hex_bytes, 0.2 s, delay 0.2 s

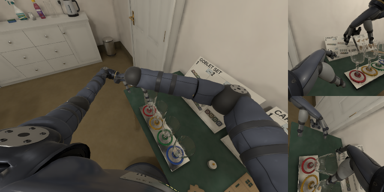R 36 448 390, 30 95 -7, 26 -2 96, 96, tips 15 -10 123, 24 102 125, 7 104 126, -10 40 66, -22 39 59. L -58 525 498, 60 65 -47, -80 51 -31, 92, tips 15 7 124, 24 -100 125, 6 -100 126, -10 -40 66, -21 -39 60. Base. Head 20 51. Camera 668, 0 78 62, 100 0 0

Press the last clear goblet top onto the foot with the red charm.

8217F986C8008008000F77FF85F8077FC7CF80A8017DE801800800800800800800800800800800800800092800800800800800800800800800800800800800800800800800800800800
